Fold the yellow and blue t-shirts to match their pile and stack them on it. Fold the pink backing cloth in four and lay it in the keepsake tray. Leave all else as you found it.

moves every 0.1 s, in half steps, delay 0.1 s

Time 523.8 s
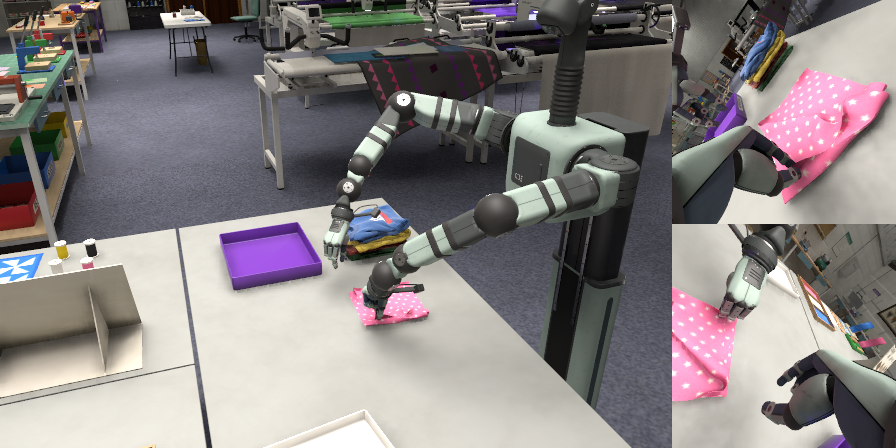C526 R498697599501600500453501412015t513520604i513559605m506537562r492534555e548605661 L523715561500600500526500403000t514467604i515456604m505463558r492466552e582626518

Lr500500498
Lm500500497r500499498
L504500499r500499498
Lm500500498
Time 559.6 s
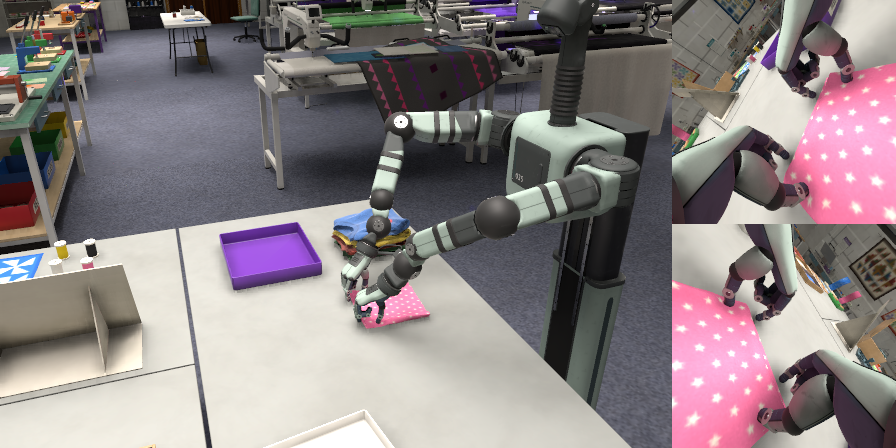C526 R510719592500600500422501437026t513512604i512565606m506537562r492534555e546618651 L517718560500600500599500483022t512485604i513437605m505463563r492466556e582627517

Rt500502500i500499500 Lt501499500i500501500
R504502501501500498500 L504506499499500496500t501496500i500504500
R504502501501500496500i500498500 L504506499498500493500t501499500i500501500
R502502501503500497500t500503500i500496499 L504506499499500491500t501498500i500502500
R502502501503500497500t501507500i501492499m500500499r500500498 L504506501499500491500t501494500i501506499m500500498r500500499
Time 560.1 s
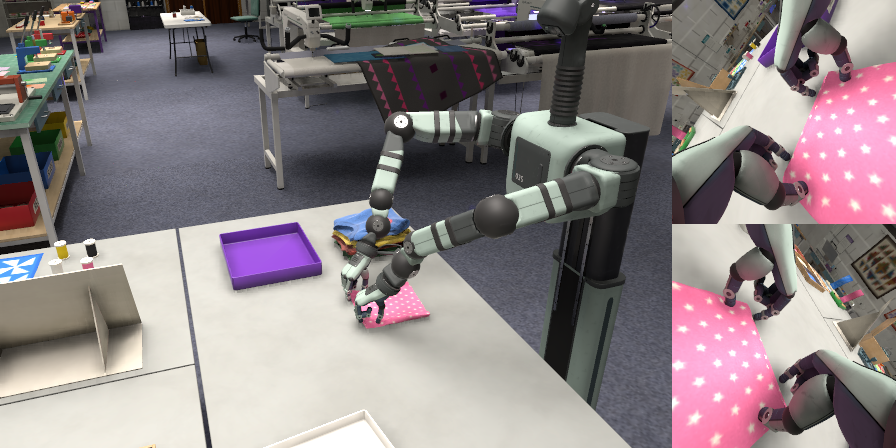C526 R510719592502600501422502437024t512514604i512564606m506537562r492534555e546618651 L517718560504600499598496483020t512484604i513439605m505464563r492466556e581627518

R504500501t501512498i502488498m500500497 L506506500t501498501i500502500m499500500r500501500
R505500504r500500497 Lt500499500i500502500m499500500
R505500504t501512498i501489498m500500497 L511506499t500494499i500507499m500500499r500500499
R506500502t500510498i500491498m500500497r500500498 L511506497t501489497i501513497m501500497r500500497
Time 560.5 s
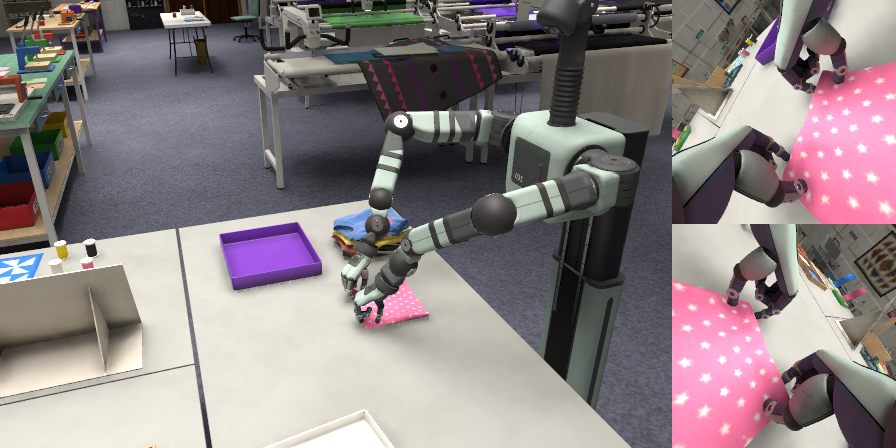C526 R510720592503600502422504437008t513524603i514553604m506537559r492534553e546617650 L518718560506600499598494483017t512481604i513440605m505464562r492467555e581627519

R506500502t500508498i500492498r500500498 Lt502487497i502515496
R505500504t500507498i500494498m500500497r500500498 L507504496t501489497i501511497m500500497r500500498
R505498504t500505499i501495499r500500498 L507502498t501493499m500500497r500500498
R505498504m500500498r500500498 L506502500t500495499i500504499r500500498
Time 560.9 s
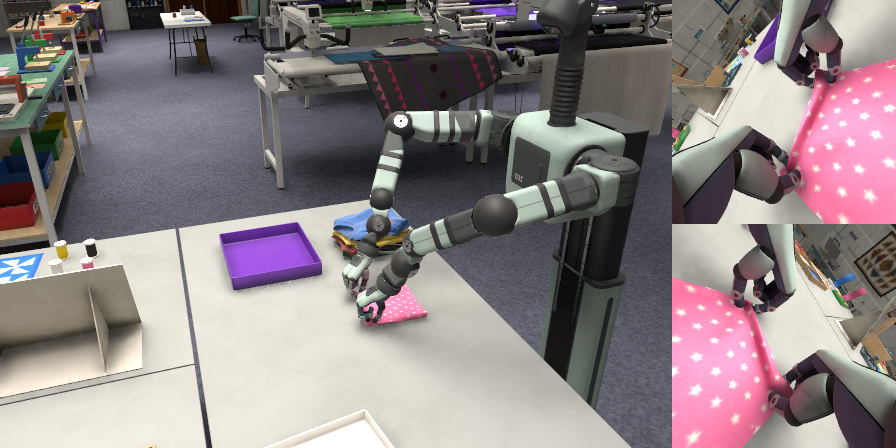C526 R511720593503600502422504437000t514532601i514546602m506537556r492534550e546617651 L519719560507600499598493483000t513469601i514454602m505464558r492466552e581627519

R505500504t500505499i501495499m500500498r500501498 L506500500t501495499i501504499m500500497r500500498
R506500502t501506498i501494498m500501498 L509500499i501505499r500500498
R506500502i501493498r500501499 Lt501495499m500500498r500500498
R506500502t500506498r500501499 L506502500i501506499m500499498r500499498
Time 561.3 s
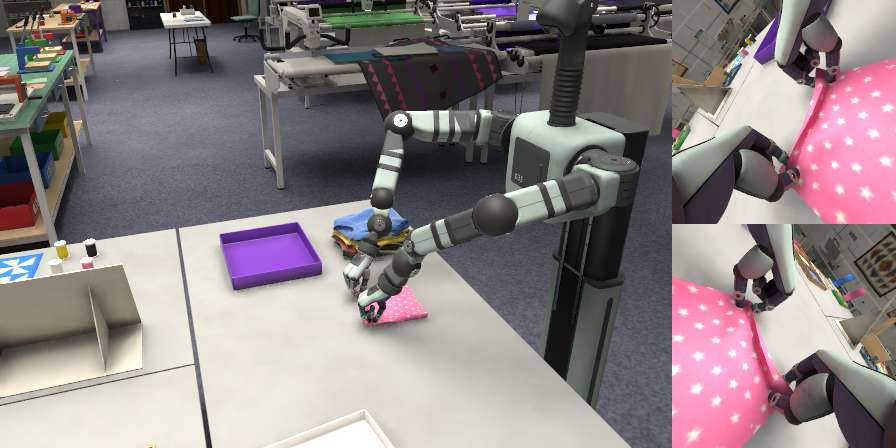C526 R512720593503600502422504437000t514533602i514545603m506537553r492535548e546617652 L520719560507600499598493483000t513468601i514455603m506464555r492466550e581626518

Rt500507498 Lt501494499
Ri501493497r500501499 Li501507498r500499499
Rt500508498i501492497 Lt501493498i501508497r500499499
R504500501 L505502497t501492498
Lr500499499
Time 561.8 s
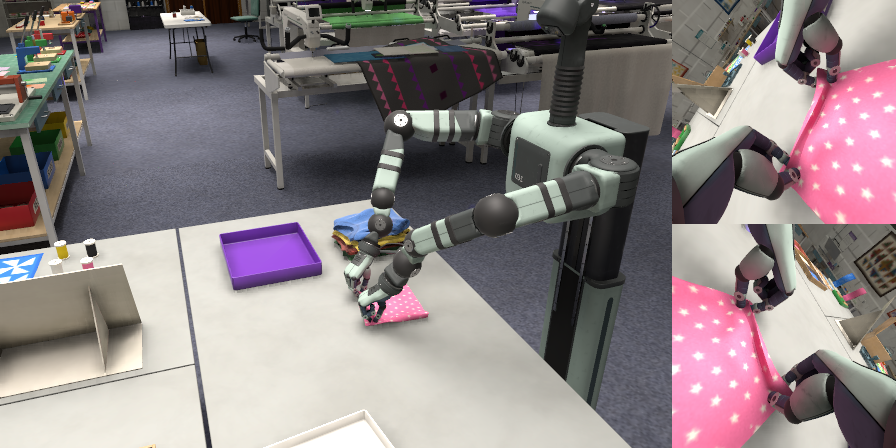C526 R512720593503600502422504437000t514533602i514545603m506538553r492536547e546617652 L520719560507600499598493483000t513467602i515455603m506463553r492465548e581626518

hold
Li501509497
Rt501508497 Lt501492497
Li501510496
Lt501491497
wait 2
R502494501 L505496497e504506493
R504486501 L507490498499500502500e502500492
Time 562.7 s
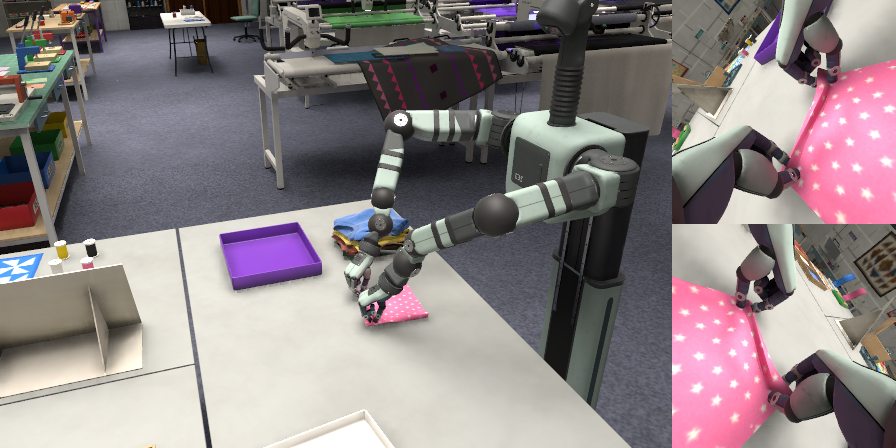C526 R512720593503600502422504437000t513533603i514546604m506538553r492536547e546617652 L520719560507600499598493483000t513467603i514455604m506463553r492464547e581626518

R504480501499500502500 L506484500e502494492
R506476502 L506478500501500502500e502490492
R506476502499500502500 L508476500501500502500
R508478502 L508478500
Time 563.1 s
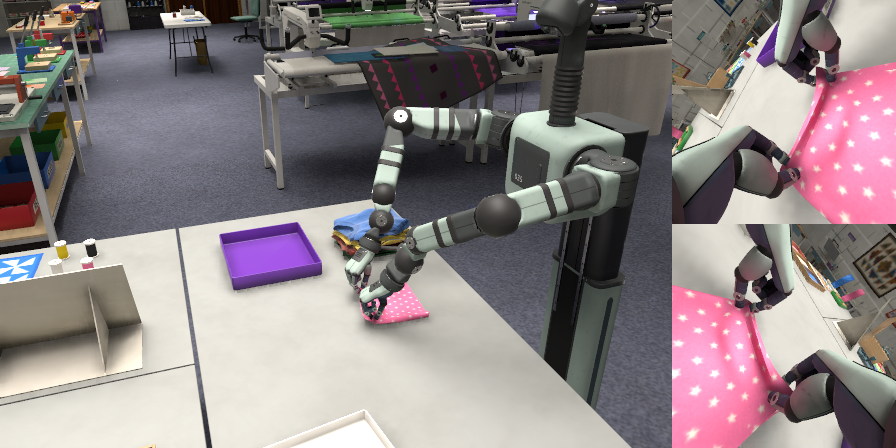C526 R513716594503600502422503437000t513533603i514546604m506538553r492536547e546614653 L521716560506600499598494483000t513467603i514455604m506463553r492464547e582625516

R508476502499500502500 L508476502499500502500
R508474502e503488511 L510474501499500502500
R508470502e503488511 L508472500501500504500
R510470503 L508472500
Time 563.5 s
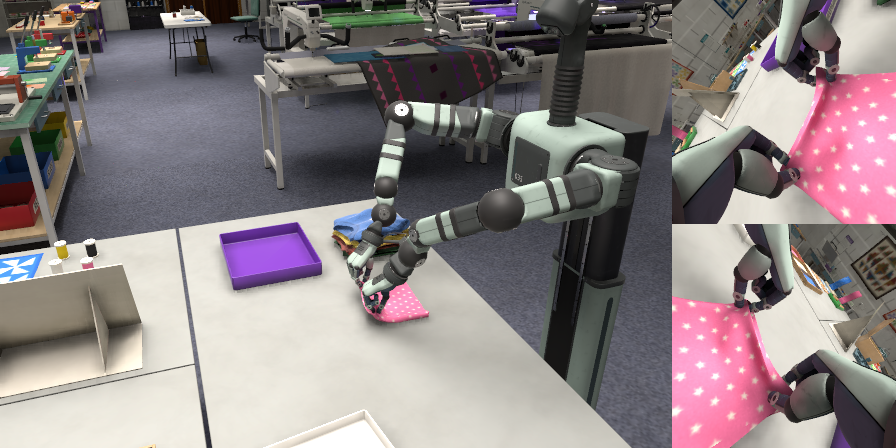C526 R514711594502600501422502437000t513533603i514546604m506538553r492536547e547610656 L522711561504600499598496483000t513467603i514455604m506463553r492464547e583621514

R511468504498500501500 L512470502
R514468502 L515466500499500502500
R514468502 L515464500
R514466502 L515462500501500502500
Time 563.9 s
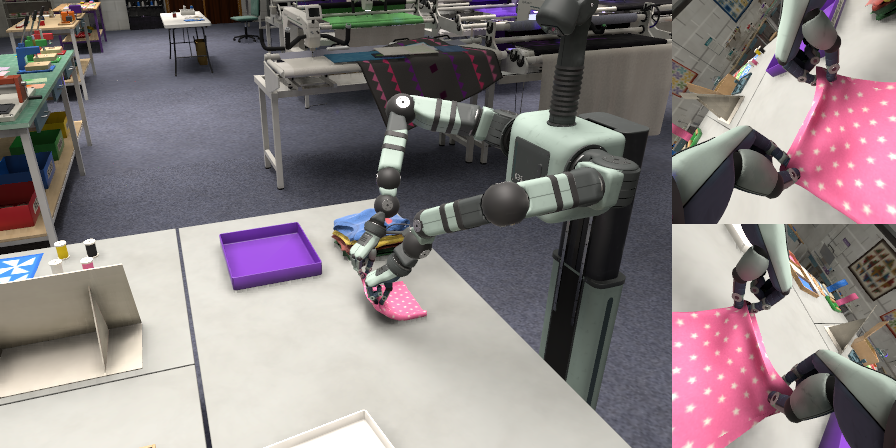C526 R516705595501600500422501437000t513533603i514546604m506538553r492536547e548606659 L524704561502600500599498483000t513467603i514455604m506463553r492464547e584616512

R516462503499500502500 L514462502501500502500
R516462503 L514462502
R510476501 L510474501499500502500
hold
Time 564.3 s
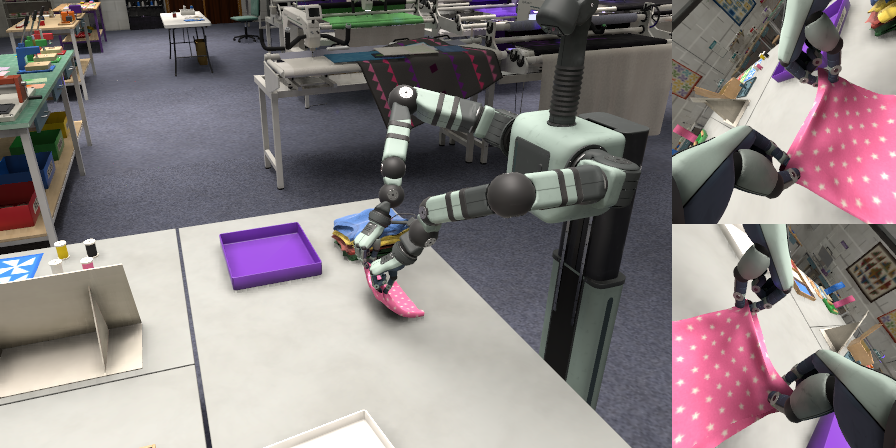C526 R519697595500600500422500437000t513533603i514546604m506538553r492536547e550600661 L527696562500600500599500483000t513467603i514455604m506463553r492464547e585611510

hold
hold
R502498501
hold
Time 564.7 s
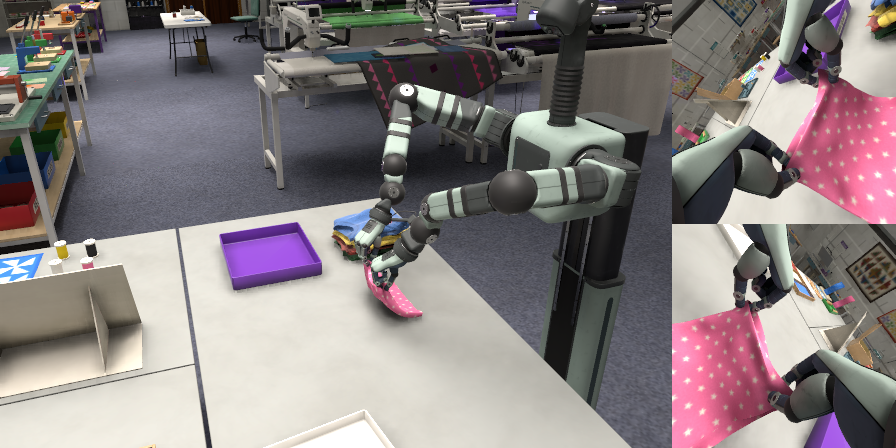C526 R519696595501600500422500437000t513533603i514546604m506538553r492536547e550599661 L527695562500600500599500483000t513467603i514455604m506463553r492464547e586610510

L504498501
L503498503
R502498501
hold
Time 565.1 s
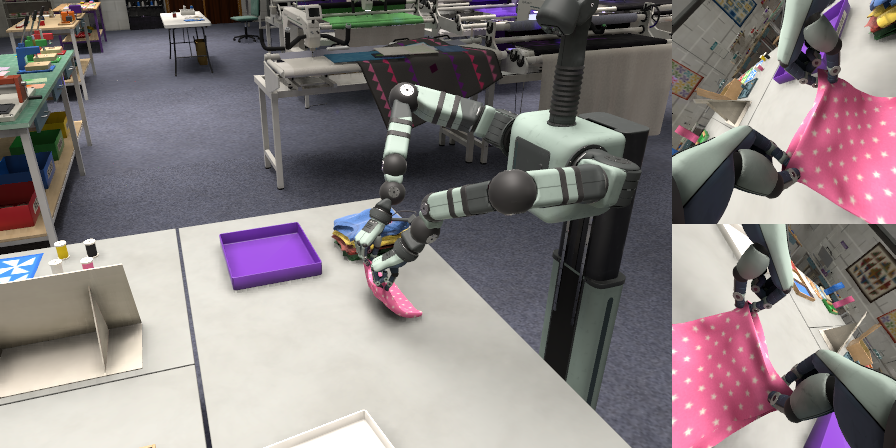C526 R519696595500600500422500437000t513533603i514545604m506538553r492536547e550599661 L527695562500600500599500483000t513467603i514455604m506463553r492464547e586610510

hold
L502498499
Li502510496
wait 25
R502478499 L502478499e504496495
R501456496500498500500 L501456496500498500500
